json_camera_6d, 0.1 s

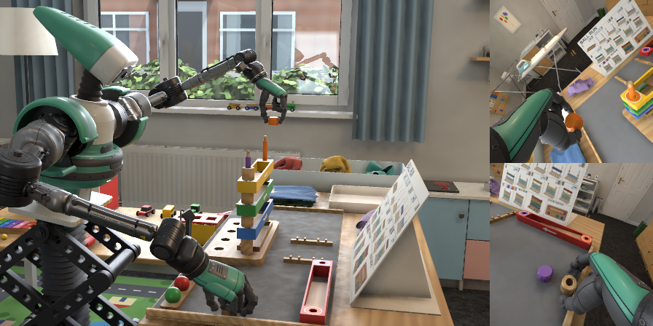R -33 298 1203, 3 82 57, 99 3 -10, 46, tips 15 17 124, 24 78 126, 6 77 125, -10 40 66, -22 40 59. L 94 -141 1887, -1 98 19, -95 -7 31, 20, tips 15 -22 124, 15 -69 125, 6 -44 67, -10 -42 59, -21 -40 54. Base. Camera 549, 1 -98 -19
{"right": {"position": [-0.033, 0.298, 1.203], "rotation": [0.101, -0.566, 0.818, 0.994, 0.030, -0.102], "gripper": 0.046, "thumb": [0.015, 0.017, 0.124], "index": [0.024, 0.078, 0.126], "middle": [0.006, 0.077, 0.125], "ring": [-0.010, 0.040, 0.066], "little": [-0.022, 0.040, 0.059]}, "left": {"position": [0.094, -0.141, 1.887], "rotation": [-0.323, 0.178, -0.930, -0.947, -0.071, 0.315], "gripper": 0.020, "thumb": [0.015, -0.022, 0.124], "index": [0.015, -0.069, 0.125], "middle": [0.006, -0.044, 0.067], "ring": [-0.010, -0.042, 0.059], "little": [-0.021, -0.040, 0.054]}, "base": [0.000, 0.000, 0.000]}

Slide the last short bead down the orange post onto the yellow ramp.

{"right": {"position": [-0.032, 0.298, 1.203], "rotation": [0.101, -0.566, 0.818, 0.994, 0.030, -0.102], "gripper": 0.044, "thumb": [0.015, 0.018, 0.124], "index": [0.024, 0.076, 0.126], "middle": [0.006, 0.077, 0.125], "ring": [-0.010, 0.040, 0.066], "little": [-0.021, 0.040, 0.059]}, "left": {"position": [0.094, -0.141, 1.887], "rotation": [-0.323, 0.178, -0.930, -0.946, -0.071, 0.315], "gripper": 0.005, "thumb": [0.015, -0.027, 0.123], "index": [0.016, -0.064, 0.124], "middle": [0.006, -0.044, 0.067], "ring": [-0.010, -0.042, 0.059], "little": [-0.021, -0.040, 0.054]}, "base": [0.000, 0.000, 0.000]}
